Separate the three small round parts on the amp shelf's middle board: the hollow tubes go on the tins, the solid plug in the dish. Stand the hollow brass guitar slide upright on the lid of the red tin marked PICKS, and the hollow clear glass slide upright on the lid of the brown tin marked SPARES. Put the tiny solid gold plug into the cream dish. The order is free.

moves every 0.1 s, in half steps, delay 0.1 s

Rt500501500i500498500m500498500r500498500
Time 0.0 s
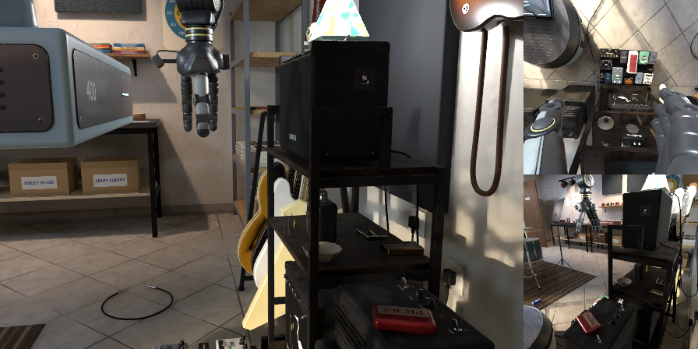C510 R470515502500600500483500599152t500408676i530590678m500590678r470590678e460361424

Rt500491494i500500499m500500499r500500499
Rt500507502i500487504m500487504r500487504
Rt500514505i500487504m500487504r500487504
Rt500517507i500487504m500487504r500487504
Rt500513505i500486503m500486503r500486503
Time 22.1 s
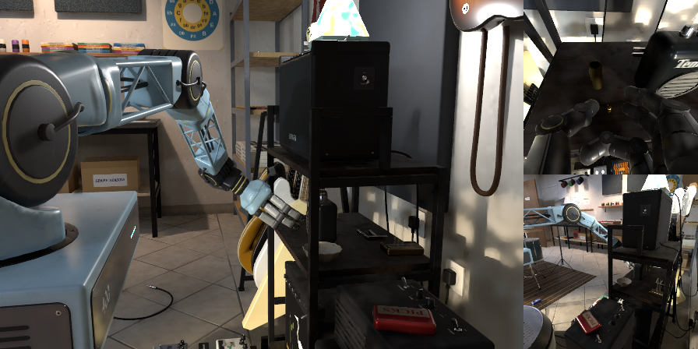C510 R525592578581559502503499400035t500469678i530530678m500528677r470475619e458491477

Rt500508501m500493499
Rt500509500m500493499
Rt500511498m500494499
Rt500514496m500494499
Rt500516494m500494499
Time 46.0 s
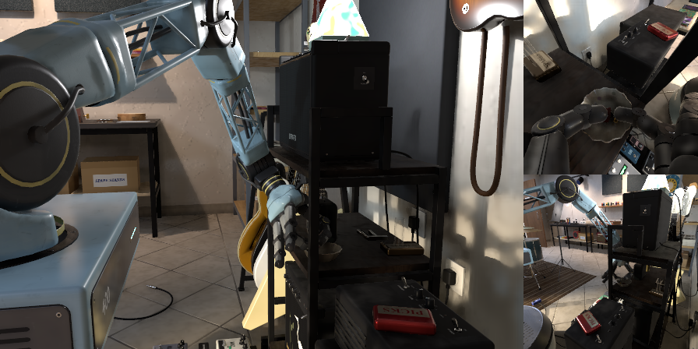C510 R537588510555564447430500428009t500483658i530622660m500515660r470619662e474464466

R495494501494498494500i500503497r500505496
R487488502490492489500r500505496
R469486505487486486500
R454486508487480483500
R433488519488474481500r500502498
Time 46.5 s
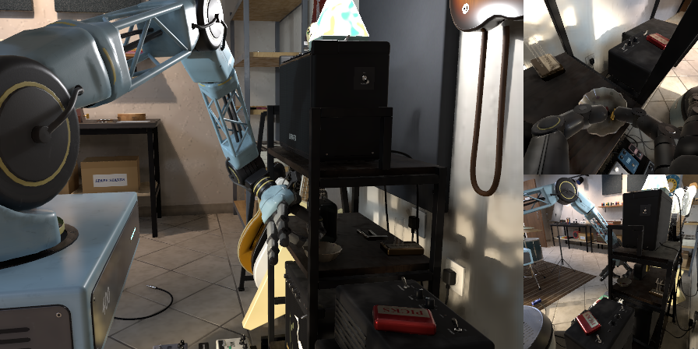C510 R532585511565554447437500422009t500483658i530625657m500515660r470623659e466465469

R420486525489468482500
R417484539492466486500
R422484547494464487500e417494507
R433488547494468490500r500503497e424496504
R446490538497474494500
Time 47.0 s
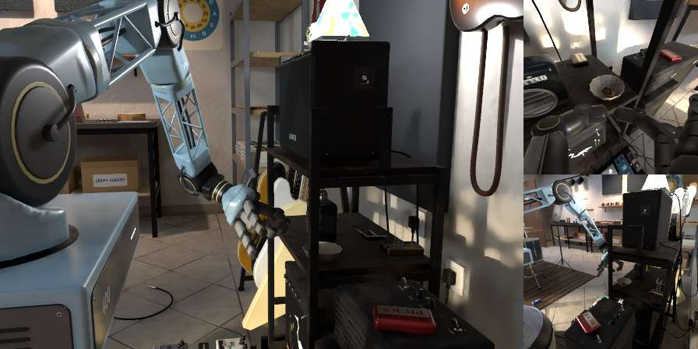C510 R513581522584542466462500407009t500483658i530625657m500515660r470623659e445463471

R471494522499486497500
R491498508499494497500
hold
hold
Rt500490508i500494505m500495501r500501499
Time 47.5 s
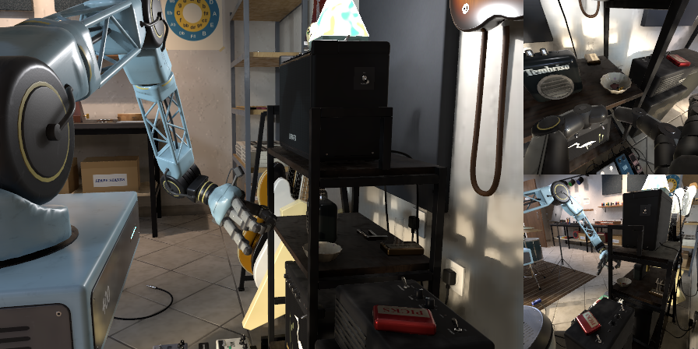C510 R509581525587540471468500405009t500483658i530625657m500515660r470622659e441463471

Ri500489509m500504503r500493506
Ri500489509m500505504r500489509
Rt500496503i500488508m500507504r500490508
Rt500498502i500488508m500504503r500488508
Ri500488507m500503503r500488508
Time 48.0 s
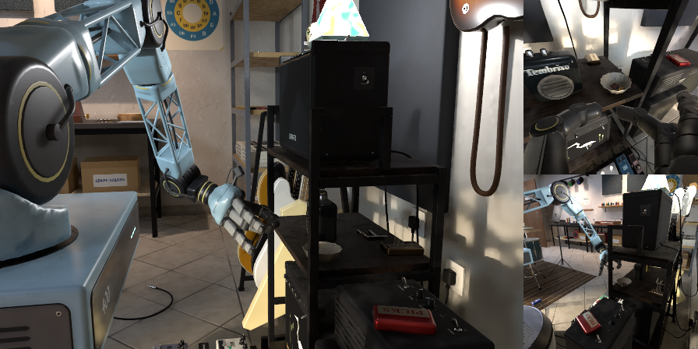C510 R509581525587540471468500405023t500473666i530608669m500520665r470608670e441463471

Ri500488507m500503503r500488507
Ri500487506m500503503r500487507
Rt500501500i500487506m500503503r500487506
Rt500501499i500487505m500503503r500487506
Ri500487505m500503503r500487505
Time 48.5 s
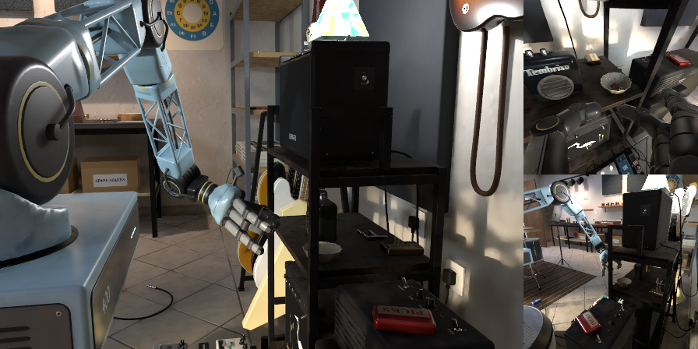C510 R509581525587540471468500405028t500473667i530589679m500525670r470588681e441463471

Rt500499501i500487504m500503503r500487505
R501500503t500497503i500487504m500504503r500486504
R505500524501496498500t500496504i500486503m500504502r500486504
R511502548499490497500t500495504i500486503m500504502r500486503
R517502577499486495500t500495504i500486502m500504502r500486503
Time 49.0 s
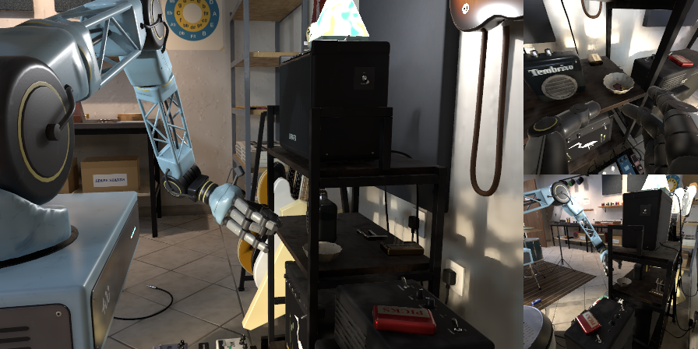C510 R510581530588539474471500404039t500468672i530568685m500531674r470567688e441466472

R523502596500482493500t500494503i500486502m500503502r500486502
R525502605498480492500t500495503i500490501m500503502r500486502
R523504604498478492500i500492500m500503502r500486501e494566518
R524504602501478491500r500486501e493568517
R522502601501478491500i500496499r500486500e495568513
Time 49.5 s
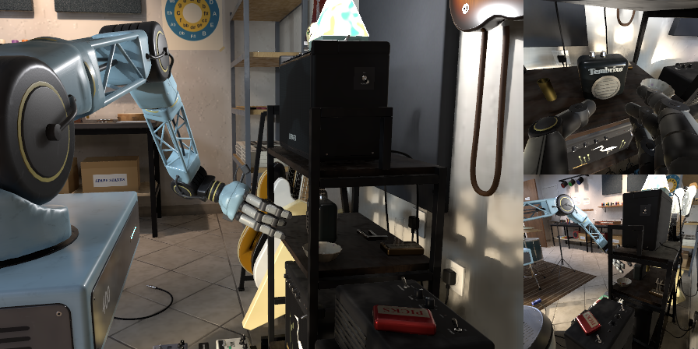C510 R516582555593533487486499401051t500462676i530552686m500536678r470545691e441483477

R525504596501478491500i500496499r500486500
R525504593502478492500i500496499r500486499
R523506588502480492500i500495499r500486499
R518504580501482494500i500495499r500486498
R516506560501484494500i500495499r500486498
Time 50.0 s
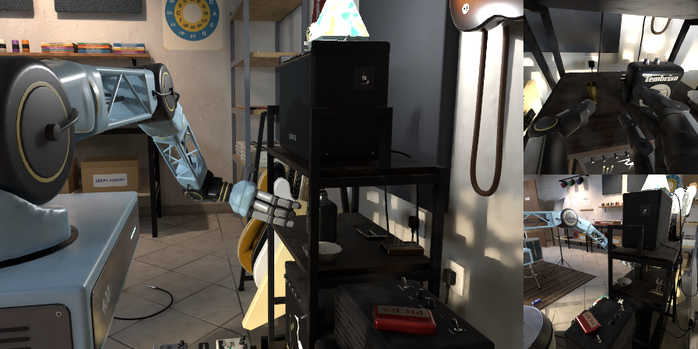C510 R522583579596528501501500400051t500461676i530545684m500536678r470524690e444503480

R515504539i500496499r500487497
R512504519501494498500i500496499r500490497
R509502508i500496499
Ri500497498r500495498
R500500500i500497498r500495498
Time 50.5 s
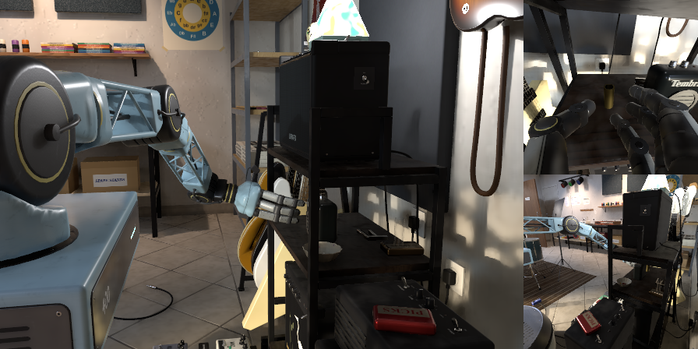C510 R525583584596526505506500400051t500461676i530539683m500536678r470509686e446509480

Ri500497498r500495498
Ri500496498r500496498
Ri500496498r500506500
Ri500496498r500506500
Ri500496498r500496498
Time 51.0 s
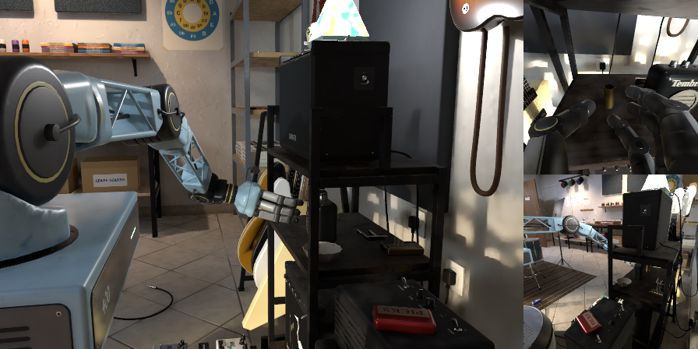C510 R525584584596526506506500400051t500461676i530533679m500536678r470509684e446509480

Rr500489496
Rr500489496
Rr500494497
Rr500496497
hold
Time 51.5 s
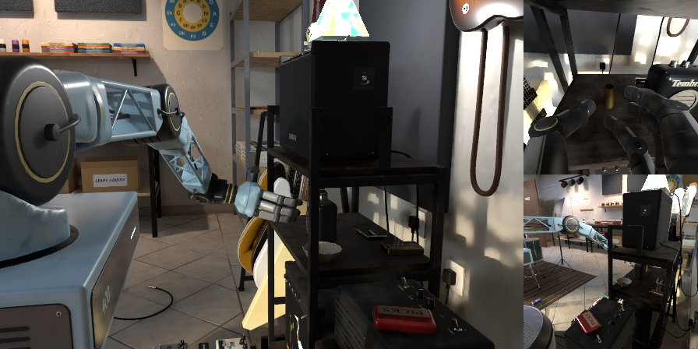C510 R525584584596526506506500400051t500461676i530531678m500536678r470496678e446509480

Rr500497497
Rr500497497
Rr500497497
Rr500497497
Rr500497497
Rr500506500
Rr500501499
Rr500495496
Rr500492495
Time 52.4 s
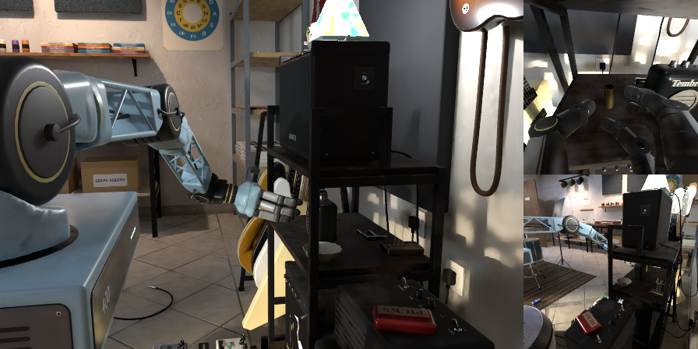C510 R525584584596526506506500400051t500461676i530531678m500536678r470493673e446509480

Rr500494495
Rr500496496
Rr500497496
Rr500497496
Rr500498496
Rr500498496
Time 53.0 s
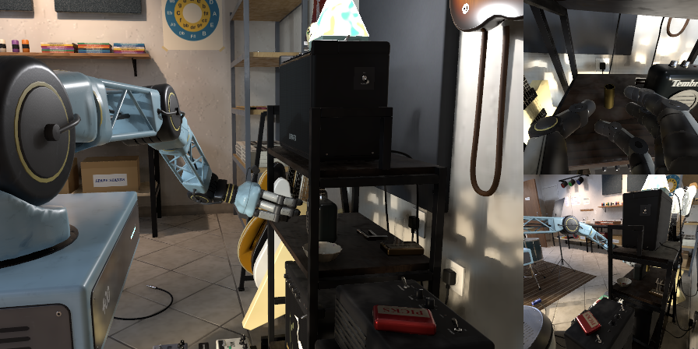C510 R525584584596526506506500400051t500461676i530531678m500536678r470482661e446509480

Rr500498496
Rr500497496
Rr500498496
Rr500505500
Rr500498496
Rr500497495
Rr500495494
Rr500497495
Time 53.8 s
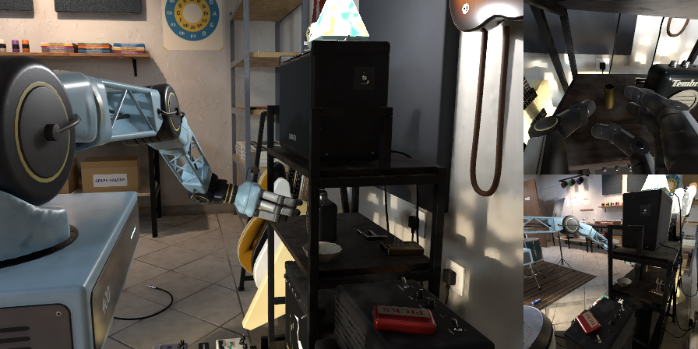C510 R525584584596526506506500400051t500461676i530531678m500536678r470479654e446509480

Rr500498495
Rr500498496
Rr500498496
Rr500499496
Rr500499496
Rr500499496
Rr500499496
Rr500499496
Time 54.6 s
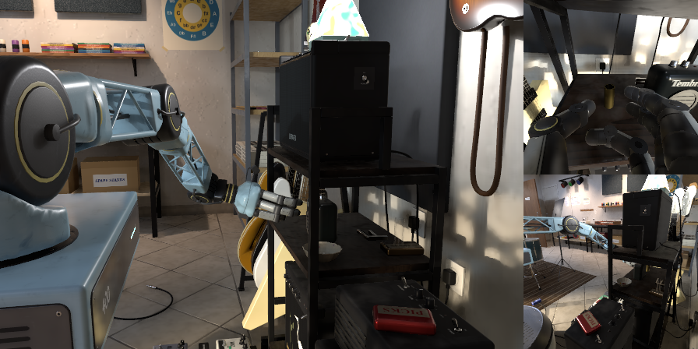C510 R525584584596526506506500400051t500461676i530531678m500536678r470474642e446509480

R502500501
R512502503r500500498
R527504504r500500498
R543506506r500500498
R550506506r500500498
R546504504r500500498
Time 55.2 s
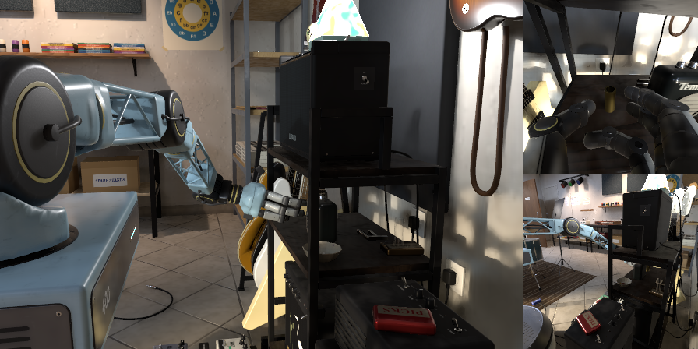C510 R531585585596526506506500400051t500461676i530531678m500536678r470474638e451514479

R536504502r500500498
R526502503r500500497
R520504502
R511502502r500500497
hold
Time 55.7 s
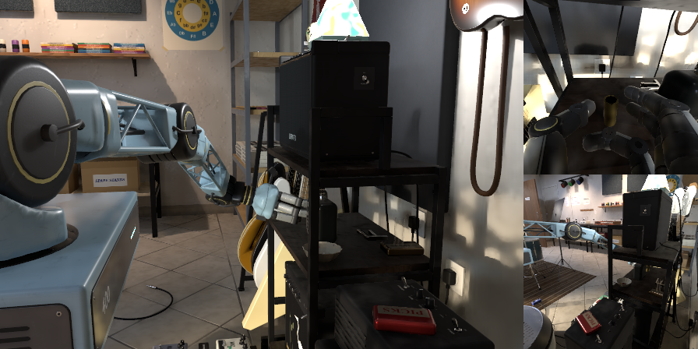C510 R539586586596526506506500400051t500461676i530531678m500536678r470474634e455519478

Rr500500497
hold
Rt500507501i500497501m500496501r500500497
Rt500506501m500493499
Rt500507500i500497501m500492498r500500497
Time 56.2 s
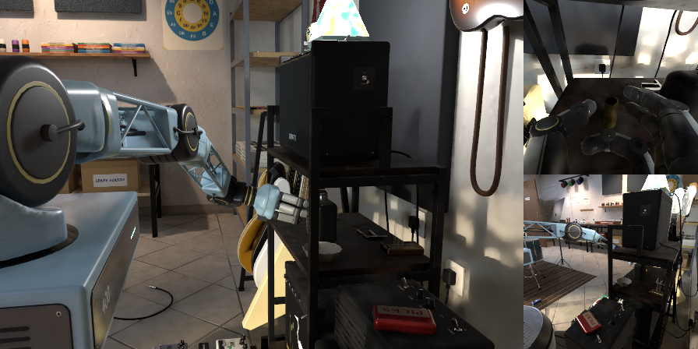C510 R539586586596526506506500400044t500466676i530529679m500533678r470474629e455519478

Rt500508500i500496500m500492498
Rt500508500i500495500m500493498r500500497
Rt500508500i500495500m500493498
Ri500495500m500493498r500500498
Rt500503499i500495499m500493497r500500498
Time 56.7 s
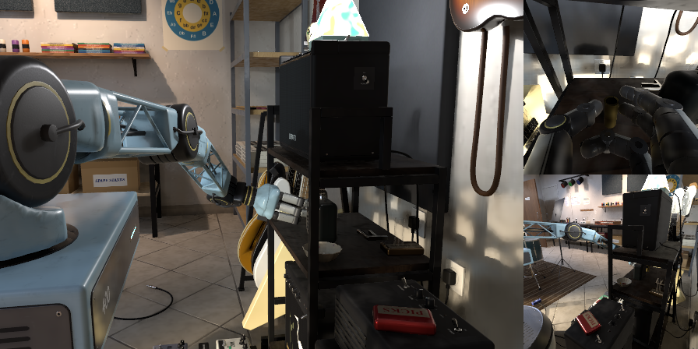C510 R539586586596526506506500400023t500476676i530522679m500522675r470474626e455518478

Rm500493497r500500498
Rt500503499m500493498r500500498
Rt500505498m500493497r500500498
Rt500507498m500493497r500500498
Rt500508498r500500498
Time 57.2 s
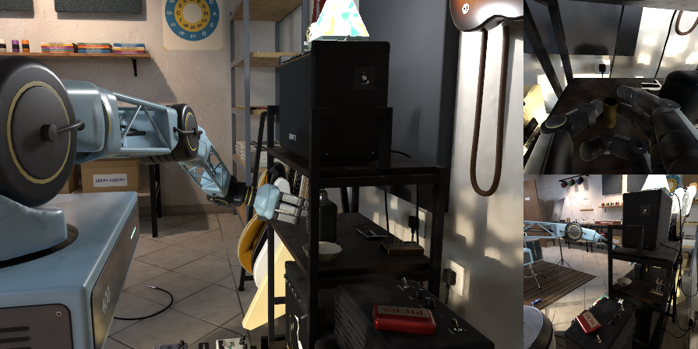C510 R539586586596526506506500400020t500476676i530519678m500519673r470474623e455518478

Rt500510498r500500498
R500492500t500510497r500501498
R497484498
R484476491501500498500
R468476479501502498500e467436504
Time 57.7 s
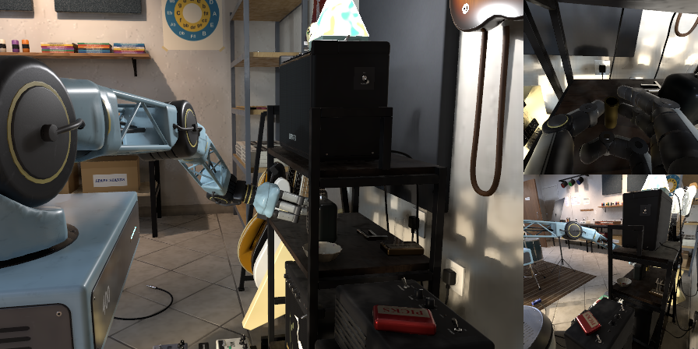C510 R538583585596526506506500400019t500478676i530519678m500521674r470475620e454514479

R443480462499504497500
R429486447499506497500
R428490433499506497500
R441490422499506497500
R458492406499506497500
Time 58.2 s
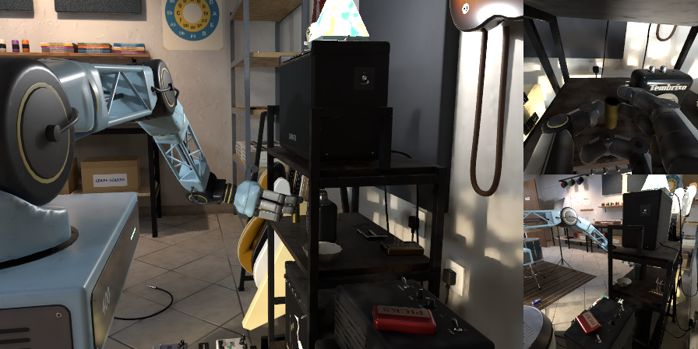C510 R523580572597523504504500400019t500479676i530519678m500521674r470475620e441493479

R470494397500508500500e464418486
R480494391e469418482
R486492390499506502500e476424481
R489492387499506502500e482430480
R491490388500508500500e484436479
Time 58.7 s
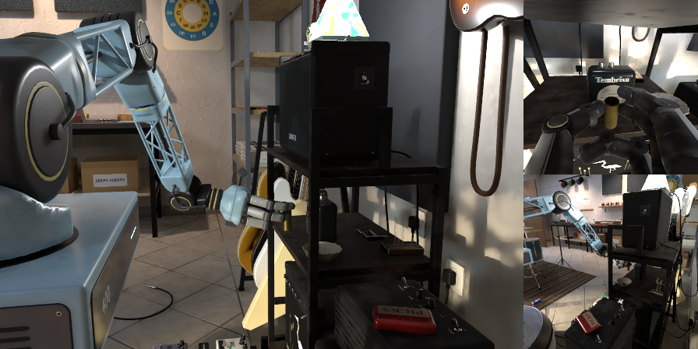C510 R517579544597523501501501400019t500479676i530519678m500521674r470475620e433471474

R494490388e487442479
R496492387499506502500e487446479
R496494387499506502500
R495494389
R496496387498506499500
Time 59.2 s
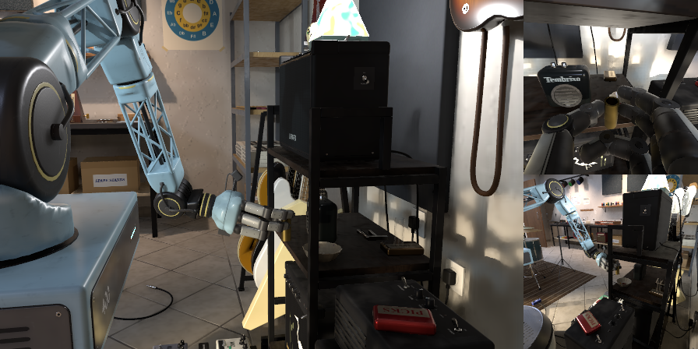C510 R515577516597523499498501400019t500479676i530519678m500521674r470475620e429457468

R496494384498508499500e489464482
R500494384e489466482
R504492389499506502500e494466483
R516492393499506502500
R525490397
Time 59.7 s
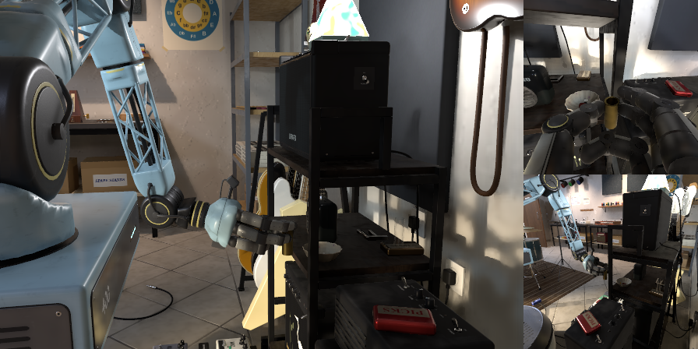C510 R516575487597524495495500400019t500479676i530519678m500521674r470475620e427448464

R537492401500506500500
R546492404499508502500
R558494409499508502500e530490497
R566496411500506500500
R570496411500506500500
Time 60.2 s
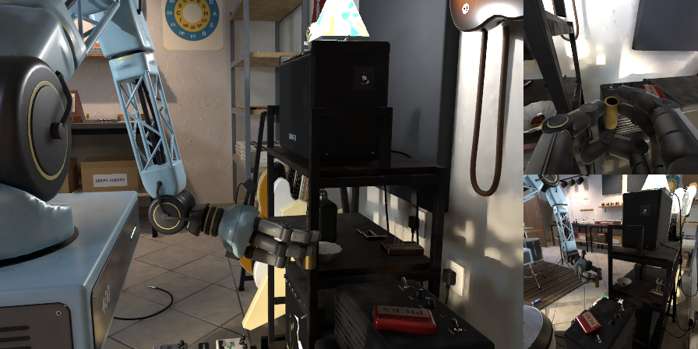C510 R528573462597524491491500400019t500479676i530519678m500521674r470475620e434444462

R573494411500508500500
R574494413501508503500
R573496418501506503500e552502498
R571498421499506502500
R568502426
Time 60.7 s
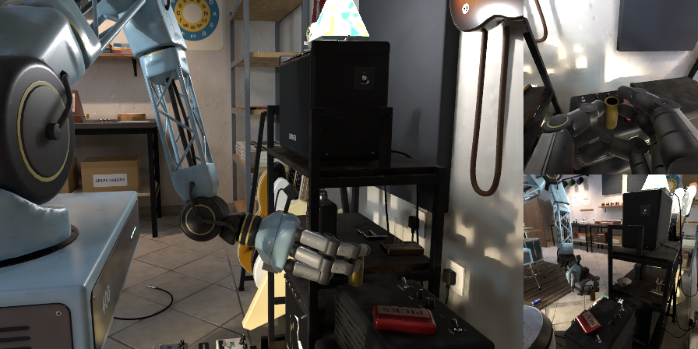C510 R547573440596525486485500401019t500479676i530519678m500521674r470475620e448445462

R560504433500504500500
R549506443502504501500
R536506458
R525506468500502500500e520514505
R512506484
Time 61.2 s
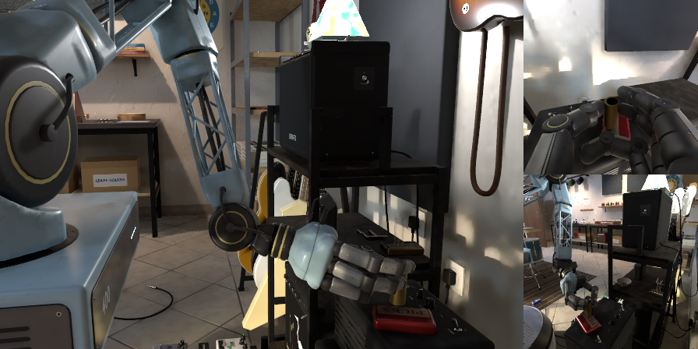C510 R559574427595526483482500402019t500479676i530519678m500521674r470475620e459448463

hold
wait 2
R500500500
R498506499
R498510499
R498510499
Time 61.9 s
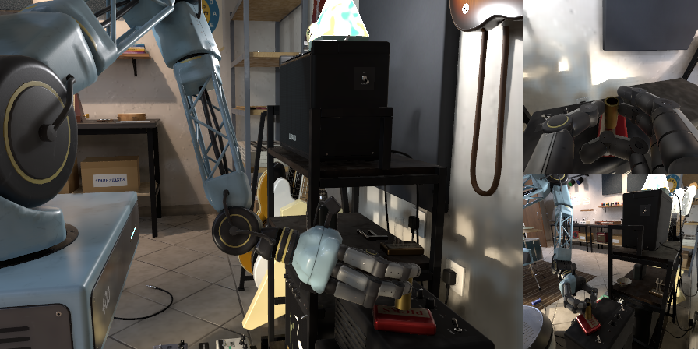C510 R559576426595526483482500402019t500479676i530519678m500521674r470475620e459451464

R499510497
R499510497
R499510497
R500500500
R500498500
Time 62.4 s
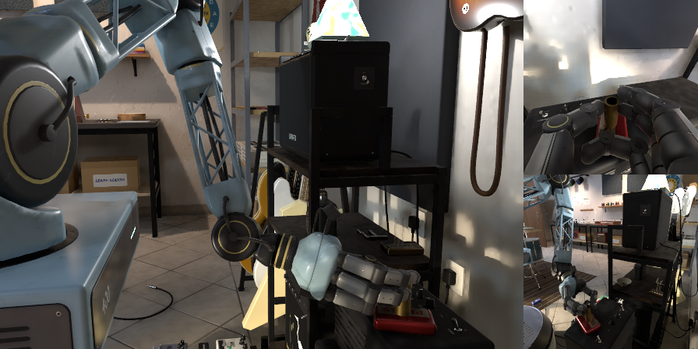C510 R559578426595525483482500402019t500479676i530519678m500521674r470475620e460452464

hold
hold
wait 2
Rt500494500i500504500m500501499r500500499
Rt500494499i500503499m500503499
Ri500504500m500503499
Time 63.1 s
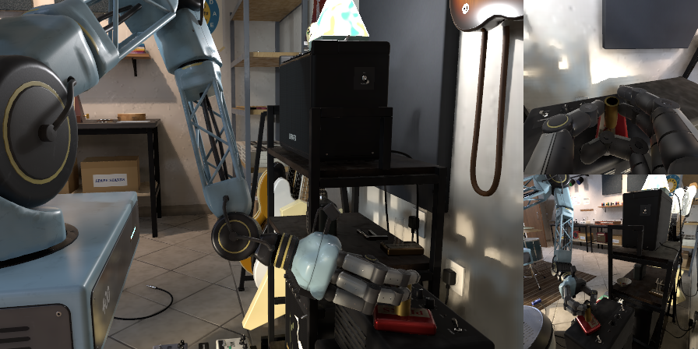C510 R559577426595526483482500402022t500476676i530521678m500522673r470475620e460452464

Rt500494499i500504500m500503499r500500499
Rt500492501i500505500m500507502
Rt500490501i500505500m500507502
Rt500491501i500505500m500507502
Ri500504500m500504502
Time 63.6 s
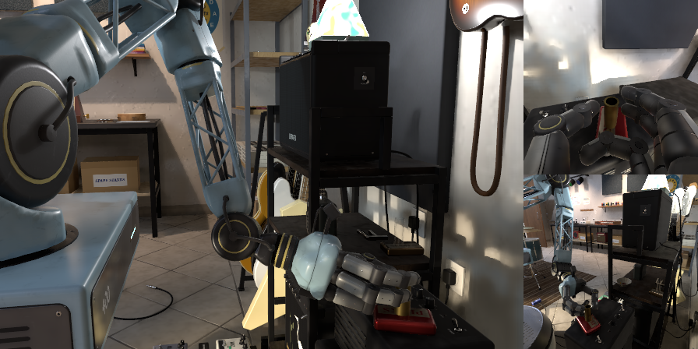C510 R559577426595526483482500402040t500466675i530527678m500530674r470475619e460452464

hold
Rm500502501
Rm500502501
Rm500502501
hold
R490498501m500502501
R480498502
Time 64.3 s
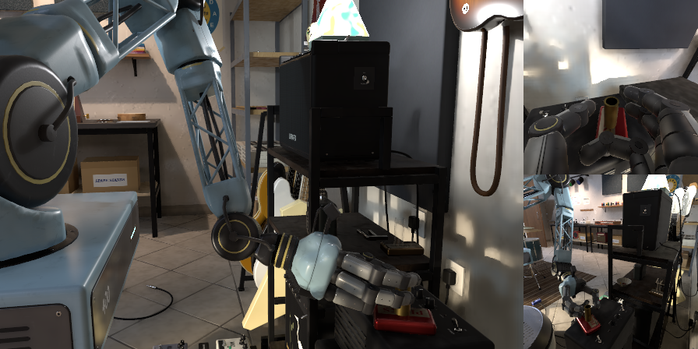C510 R558577426595526483482500402050t500462676i530530678m500535677r470475619e460452464

R466494506m500501501
R456492509
R438492510
R424494511
R415492515e435484497
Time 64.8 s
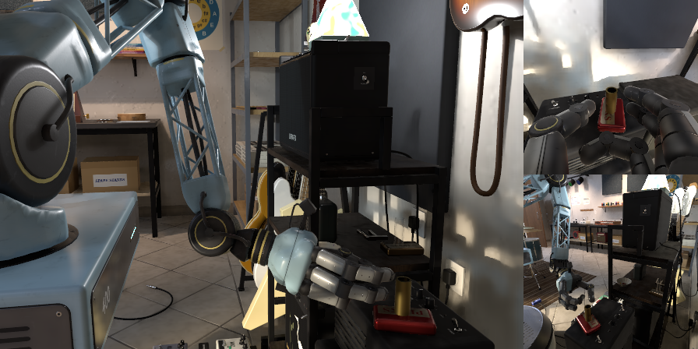C510 R545576428595526483482500402051t500462676i530530678m500536678r470475619e451448464

R413492519e431482495
R425492517e444486493
R446496510e462488494
R472498504e480494498
Re494498499
